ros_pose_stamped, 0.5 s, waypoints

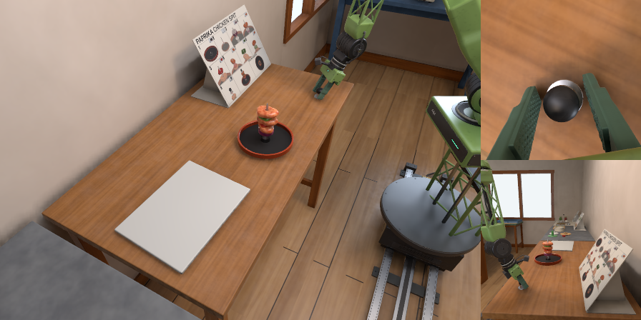R 662 -145 12, 43 10 -90, 22 -98 0, 48. Base. Camera 967 1106 815, 2 -72 -69, -100 -2 -1
pose: {position: {x: 0.6623, y: -0.1453, z: 0.0123}, orientation: {x: -0.968, y: -0.109, z: -0.225, w: 0.024}}
gripper: {position: 0.0481}
base: {forward: 0.0000, left: 0.0000, turn_left: 0.000}

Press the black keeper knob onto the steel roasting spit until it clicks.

pose: {position: {x: 0.6623, y: -0.1453, z: 0.0103}, orientation: {x: -0.968, y: -0.109, z: -0.226, w: 0.028}}
gripper: {position: 0.0081}
base: {forward: 0.0003, left: 0.0004, turn_left: 0.000}
